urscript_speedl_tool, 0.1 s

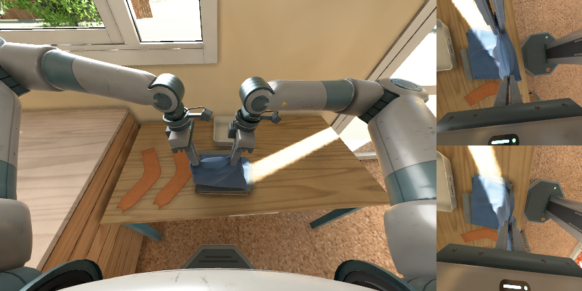R 56 445 313, -14 99 -5, 0 -5 -100, 8. L -84 434 305, 14 99 -5, 1 -5 -100, 5. Base. Head 0 49. Camera 729, 0 75 66, 100 0 0

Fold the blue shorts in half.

speedl(in_tool([0.008, -0.008, 0.062, -0.14, 0.00, 0.02]), a=5) # right
rq_move(244) # right
speedl(in_tool([-0.009, -0.005, 0.059, -0.10, 0.01, -0.01]), a=5) # left
rq_move(255) # left
set_base([0.000, 0.000, 0.00])
set_head([0.00, 0.00])
